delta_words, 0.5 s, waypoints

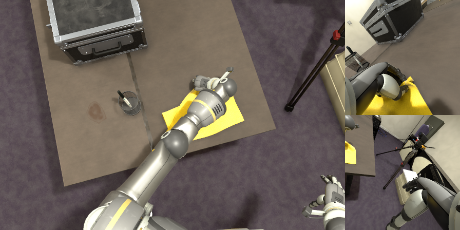R 454 928 -53, 0 100 0, 50 0 87, 81, tips 13 -10 103, 18 89 104, 3 89 105, -11 90 102, -24 88 86. L 116 1168 391, 7 98 20, 95 0 -31, 1, tips 14 -36 102, 20 -50 105, 6 -49 104, -8 -34 48, -18 -34 43. Camera 1181, -1 98 21, 100 1 0

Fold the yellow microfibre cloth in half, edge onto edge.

R right 0 L right 22 up 49 near 33 tipaway 1 cw 10 tipleft 5 close 1t502479489i497515494m499512495r499499499l500499499
